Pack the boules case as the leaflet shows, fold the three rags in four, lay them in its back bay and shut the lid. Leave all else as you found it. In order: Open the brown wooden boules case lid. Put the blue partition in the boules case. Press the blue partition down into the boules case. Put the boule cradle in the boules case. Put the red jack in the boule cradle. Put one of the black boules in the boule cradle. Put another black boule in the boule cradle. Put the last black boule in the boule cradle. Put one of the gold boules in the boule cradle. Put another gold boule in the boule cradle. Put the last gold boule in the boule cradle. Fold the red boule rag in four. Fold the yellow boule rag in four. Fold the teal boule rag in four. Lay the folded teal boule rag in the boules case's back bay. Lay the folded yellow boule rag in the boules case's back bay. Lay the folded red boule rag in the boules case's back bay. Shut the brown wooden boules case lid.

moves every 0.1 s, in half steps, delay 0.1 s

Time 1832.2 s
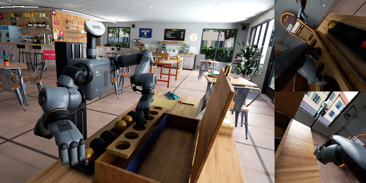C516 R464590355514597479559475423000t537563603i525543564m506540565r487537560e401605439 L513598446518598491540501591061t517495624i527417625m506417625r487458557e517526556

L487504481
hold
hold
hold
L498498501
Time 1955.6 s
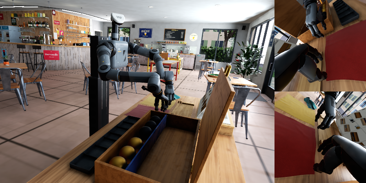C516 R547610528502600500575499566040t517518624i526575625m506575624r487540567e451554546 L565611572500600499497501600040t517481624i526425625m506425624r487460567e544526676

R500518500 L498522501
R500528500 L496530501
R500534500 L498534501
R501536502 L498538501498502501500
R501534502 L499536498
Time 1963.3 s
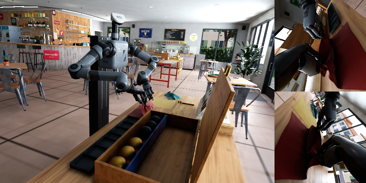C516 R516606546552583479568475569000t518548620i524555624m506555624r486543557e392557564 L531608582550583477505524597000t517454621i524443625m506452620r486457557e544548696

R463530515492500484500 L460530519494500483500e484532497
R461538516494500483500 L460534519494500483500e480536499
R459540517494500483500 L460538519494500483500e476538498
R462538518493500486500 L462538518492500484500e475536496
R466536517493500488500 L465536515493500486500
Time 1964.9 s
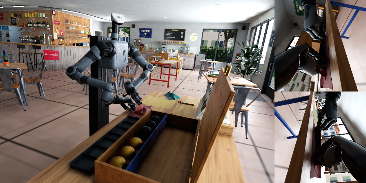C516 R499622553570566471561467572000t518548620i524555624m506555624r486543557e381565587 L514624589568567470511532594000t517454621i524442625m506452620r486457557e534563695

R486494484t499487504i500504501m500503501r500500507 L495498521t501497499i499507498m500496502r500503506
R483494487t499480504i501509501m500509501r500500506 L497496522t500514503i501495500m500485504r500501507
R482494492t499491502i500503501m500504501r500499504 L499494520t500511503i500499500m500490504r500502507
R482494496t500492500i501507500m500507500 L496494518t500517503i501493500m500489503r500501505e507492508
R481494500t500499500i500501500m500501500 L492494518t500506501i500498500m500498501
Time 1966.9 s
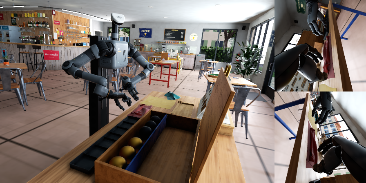C516 R488613550564571473566466567044t517517624i526577625m506577625r487540567e373555589 L506616601564572472505533594044t517483624i526423625m506423625r487460567e536562703

R500484500506502504500 L503484501498496507500
R500484500504502505500 L502484499498496507500
R502486499504504505500 L502484499500496506500
R502486499506504504500 L503484501500496506500
R502486499505504502500 L503482503498496507500
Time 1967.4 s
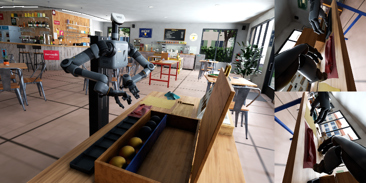C516 R488609550560576474570466563044t517517624i526577625m506577625r487540567e372551586 L507612601560576474499533594044t517483624i526423625m506423625r487460567e536562704

R500486500503504503500 L501484504498498507500
R500484500504502505500 L499484504500498506500
R502486499506502504500 L501484502500496506500
R501488497506504504500 L502484499500496506500
R501488497504504505500 L502486499500496506500
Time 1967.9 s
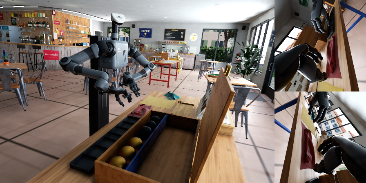C516 R488606550557579476573465559044t517517624i526577625m506577625r487540567e371548584 L507607602556579475494533594044t517483624i526423625m506423625r487460567e537561706

R501488497503502503500 L503488501500496506500
R502490499503502501500e500488487 L503492501499498504500e504494501
R502494499503502501500e498490490 L502494499499498503500e506494498
R502496499
hold
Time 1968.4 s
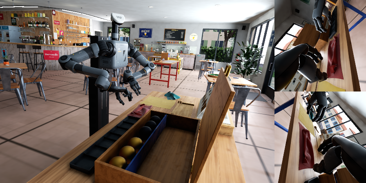C516 R488603549554581477575466557044t517517624i526577625m506577625r487540567e370545582 L507605602553581476491533594044t517483624i526423625m506423625r487460567e538560706

hold
L500500500
R501502502t500499500i500501500 L502500499500502500500t500501500i500499500m500499500
R507504502501496504500 L506502494503504503500
R515506501502492510500t500498500i500502500m500501500 L513504489505506509500t500502500i500498500m500498500
R526510501502488516500m500502500 L523508481509512514500
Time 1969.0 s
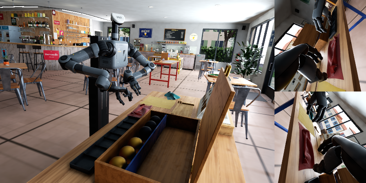C516 R489604550553582479574467558045t517516624i526577625m506577625r487540567e372544578 L508605601551583477492532594045t517484624i526422625m506423625r487460567e539559706

R535512502502486523500t500498500i500502500 L531512474512516517500t500502500i500498500m500498500
R542512504503482525500t500497500i500503500m500503500 L534512471516518520500t500502500i500498500m500497500
R544512505503482526500t500498500i500502500m500502500 L536510470516518522500t500502500
R544512503503482526500t500497500i500503500m500503500 L536510470516518522500t500503500i500497500m500497500e526448484
R541512502503482526500 L534512471516520522500i500498500e525444476
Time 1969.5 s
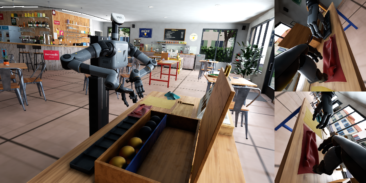C516 R499608551537592488571481568051t516513624i527581625m506581625r487540567e387540557 L515609594533593482502518598051t517487624i527420625m506419625r487460567e545548704

R541512502505480526500t500497500i500503500m500503500 L533512469516520522500t500504500i500497500m500497500e523442468
R541512502505480526500 L535512468514518522500t500502500e518440462
R541516502503482526500t500497500i500503500m500503500 L536516470514518522500t500503500i500496500m500497500
R537522502503484525500 L533522473514518522500
R526538501506488521500 L520538480511512519500t500502500i500498500
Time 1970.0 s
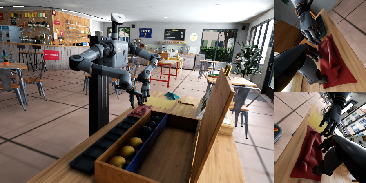C516 R509612552514599496561495579059t516509624i527585625m506585625r487540567e409542544 L524613587512599492518506598059t517491624i527415625m506415625r487460567e549532693

R514552503506494517500 L510550488508504516500
R506550504505498513500 L501550497507500512500
R501536504503500508500 L499538503503500509500
R495518504 L492522507501500504500
R485506505 L486508509
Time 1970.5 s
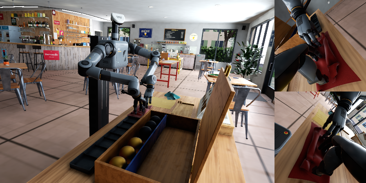C516 R512624552502600500558499582061t516508624i527585625m506585625r487540567e417549544 L525624585500600498521502598061t517492624i527414625m506414625r487460567e547532686

R479498506 L480502509
R477498508500500500500 L478500510
R477500508 L479500512
R476500509 L479500512
R476500509 L477500513
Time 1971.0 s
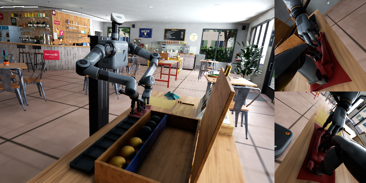C516 R506624554502600500558499582061t516508624i527585625m506585625r487540567e412547545 L520624588500600498521502598061t517492624i527414625m506414625r487460567e547536690

R476500509 L475500513
R476500509 L475498513
R476498509 L475500513
R476498509500502500500e481480500 L477500513500498500500
R476500509500504500500e481478500 L472500512500496500500
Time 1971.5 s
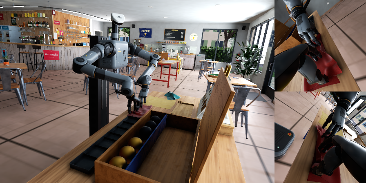C516 R499624556502600500558499581061t516508624i527585625m506585625r487540567e406543546 L514624591500600498520502598061t517492624i527414625m506414625r487460567e547540693

R476500509500504500500 L474500511
R475498507500504500500 L474498511500496500500
R475498507500504500500 L476498511
R477498508501504502500 L474498511500496500500e498508507
R481496507501504502500 L480496509500496500500e498506507
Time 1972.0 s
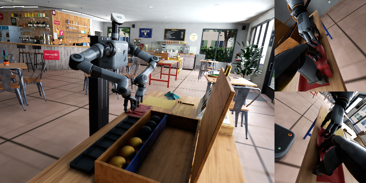C516 R493623558502600500561499579061t516508624i527586625m506585625r487540567e401538547 L507624594500600498517502599061t517492624i527414625m506414625r487460567e546544696

R485490505500506500500 L484492508500494500500
R491484503500508500500 L491486505501492502500
R494480502500508500500 L495480504500492500500
R498478501500508500500 L498478501500492500500
R498480501500508500500 L498480501500492500500
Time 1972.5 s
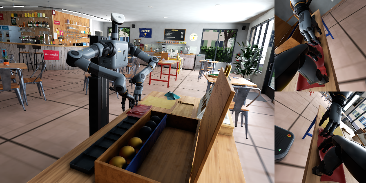C516 R490620559502600500566499575061t516508624i527586625m506585625r487540567e397532547 L504621595500600498511502599061t517492624i527414625m506414625r487460567e545545698

R500480500500508500500 L500480500500490500500
R500482500500508500500 L500480500500492500500
R500484500500506500500 L500484500500494500500
R499490498500504500500 L500490500
L500496500500498500500
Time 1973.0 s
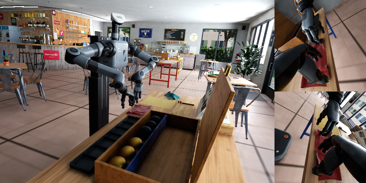C516 R490615559502600500571499570061t516508624i527586625m506585625r487540567e395529548 L504616595500600498504502600061t517492624i527414625m506414625r487460567e546545699

R500498500
hold
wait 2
Rt500497500i500503500m500502500r500500501
Rt500491500i501510500m500507500r500499513
Rt500484499i501513500m500514500r500508537
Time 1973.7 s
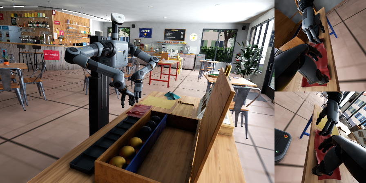C516 R490614559502600500571499570064t516507624i527587625m506587625r487540568e395529548 L504616595500600498503502600061t517492624i527414625m506414625r487460567e546545699

Rt501483498i502516498m500518500r497544551
Rt501487498m500514499r495561539
Rr496550515
Ri500502500m500503500r497529500
Rr499513498
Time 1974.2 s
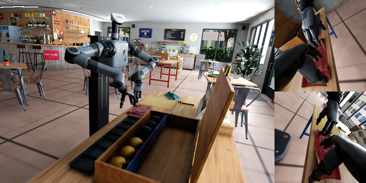C516 R490614559502600500571499570096t517487622i529605623m506606624r483598623e395529548 L504616595500600498503502600061t517492624i527414625m506414625r487460567e546545699

hold
Lt500502500i500497500m500498499r500500501
Lt500509500i501490500m500493500r500501513
Lt500516500i502484500m500486501r500488538
Lt500517498i501485499m500483500r497453552
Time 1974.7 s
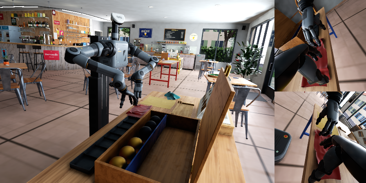C516 R490614559502600500571499570096t517487622i529606624m506607625r482607621e395529548 L504616595500600498503502600073t516498624i528407625m506410625r487462576e546545699

Lt501512497m500486499r495436538
Li500496499r496453514
Lt500502499r498476500
Lt500501500r499490498
hold
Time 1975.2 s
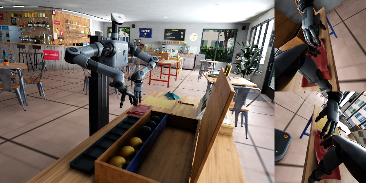C516 R490614559502600500571499570096t517487622i529606624m506607625r482607621e395529548 L504616595500600498503502600096t517513622i529395624m506393624r482398622e546545699

Lr500497499
hold
Rt500503501i500498501m500497500r500497500 L501498502t500497501i500503501m500503500r500502500
R506496504500498500500t500505502m500498500 L510494511500496500500t500495501i500504501m500505500r500504500
R512492510500496500500t500514503i500493502m500496500r500495500 L521486524500490500500t500496501i500504500m500505500r500504500
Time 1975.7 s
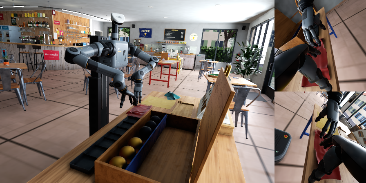C516 R490614559502600500571499570096t517489623i529604624m506605625r482605621e395529548 L505615596500600498502502600096t517510623i529399625m506396624r482396621e546545700

R519484518500494500500t500503501i500496501m500496500r500497500 L538478540500484500500t500496501i500503500m500506500r500504500
R524480525500492500500t500503500i500496500m500496500r500496500e521494486 L548470551500480500500t500493501i500500499m500506500r500504500e513474559
R530478530500490500500i500500499m500496500r500496500 L555464559502476499500i500498498m500505500r500504500
R531478531500488500500t500501499i500502498m500495500r500496500 L557462562502476499500t500495500i500500498m500505500r501506500
R530480530500488500500t500503500i500504498m500495500r500496500 L559466562503476501500t500497500i500503498m500505500
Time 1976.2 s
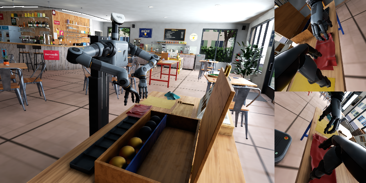C516 R497609566501600500565499576084t517496624i528594627m506599625r483598621e401529544 L518607609501600498483502599081t517502624i528405627m506404624r483403621e548539717

R532482529500488500500t500505500i500501498m500495500r500496500 L562472560501476502500t500497500m500505500r500504500
R532486529500490500500t499505500i500497498m500495500r500496500 L570478558500476500500t499496500i500500499m500505500r500504500
R530488530500490500500t499504500i500503499m500495500r500496500 L574484558502478499500i500503500m500505501r500504500e492464565
R529492532502490499500t500504500i501510499m500495500r500496500 L577490553502480499500t500497500i500504500m500505501r500504500e490466555
R529496532502490499500t500504500m500495500r500496500 L578494551500480500500t500497500m500505500r500504500e487468552
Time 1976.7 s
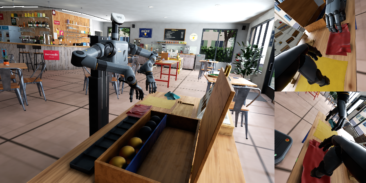C516 R505606574501600500557499582076t517502624i528598626m506591625r483592621e409535542 L536601624501600499463501593069t517497624i527411625m506412625r484409621e546531735

R531498533500490500500t500504500m500495500r500496500 L580498552500478500500t500497500i500504500r500505500
R531500533500492500500t500504500m500495500r500496500 L580498552500480500500t500497500i500504500m500504500r500505500
R531502533500492500500t500504500m500495500r500496500 L578498551502480499500t500497500i500504500r500505500
R531502533499490498500t500504500m500495500r500496500 L577496549502480499500t500497500i500504500m500504500r500505500
R529504534499490498500t500504500m500495500r500496500 L580498550500480500500t500496500i500504500
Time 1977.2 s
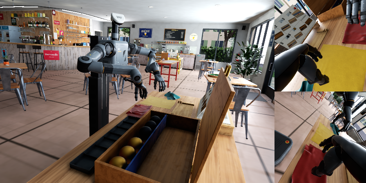C516 R514606583501600500549499587068t517508624i529602625m506583625r484586621e419544541 L558601638501600499446501584059t517493624i527417625m506418625r484417621e542524746

R529504534502492499500t500504500m500495500r500495500 L586500554500480500500i500504500m500503500r500504500
R529502534500492500500r500495500 L583498553500480500500t500496500i500503500e489474521
R527500535500490500500t500503500m500496500r500495500 L577494549500480500500t500496500i500503500m500503500r500503500
R523502528500492500500t500503500m500498500r500495500 L564494541500482500500t500496500m500502500
R518502521500494500500t500503500m500498500 L550496533500486500500t500496500i500502500r500502500
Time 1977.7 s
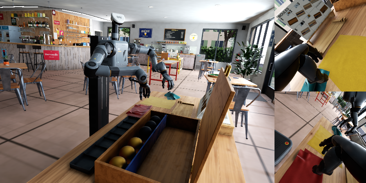C516 R521607592501600500542499591060t517513624i529602625m506577625r485578621e429551543 L579600651500600499432501573049t517487624i526422625m506422625r485422621e539519751

R512502515t500503500 L535496526501490497500i500502500m500502500
R508500510501498497500t500503500 L523496515501494497500t500491499i500506499m500503499
Rt500501500i500498501m500499500r499507500 L512498509t500498500i500501500m500501500
Rt500511499i499492502m500496499r499506500 Li500499500m500499500
Rt499500500i500498500m500500499r500498500 Lt500503500i500497500
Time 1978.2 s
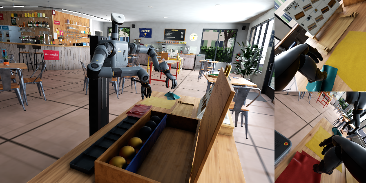C516 R523607594502600501540499592052t517518624i528598626m506575625r484582621e432552543 L585599655501600499428501569041t517482624i526425625m506424625r485423621e538518752

Rt500499500i500496499m500501500
Ri500496498
hold
Ri499493499
Ri499490500
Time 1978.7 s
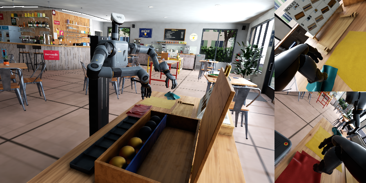C516 R523607594502600501540499592049t517517624i527589625m506576624r485576621e431552543 L585599655501600500428501569044t517484624i526423625m506423625r485423621e538518752

Ri499489500
Rt500503500i500499500m500499500
R498502501t500498500i500496500m500502500r500502500
R496510501t500498500
R495518504t500495500i500499500m500505500r500504500
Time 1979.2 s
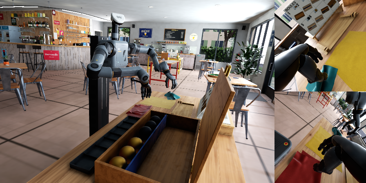C516 R523608594502600501540499592045t517517624i526579625m506577625r485578621e431553544 L585599655501600500428501569044t517484623i526423625m506423625r485423621e538518752

R495524504
R493526505t500497500
R493530505t500496500i500503500m500503500r500503500
R494530502t500498500i500501500m500501500r500502500
R496532501
